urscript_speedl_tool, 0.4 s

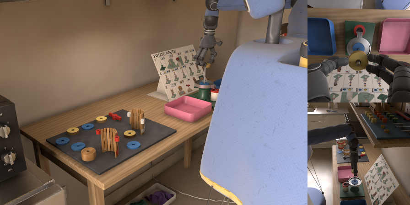R 299 432 1655, -5 100 4, -70 0 -71, 45, tips 0 -37 161, 15 31 158, -15 30 158. Base. Camera 645, 0 37 93, 100 0 0

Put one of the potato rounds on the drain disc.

speedl(in_tool([0.003, 0.001, 0.090, 0.01, 0.13, 0.00]), a=5)
rq_move(204)
set_thumb([0.000, 0.000, 0.000])
set_index([0.000, 0.000, 0.000])
set_middle([0.000, 0.000, 0.000])
set_base([0.000, 0.000, 0.000])
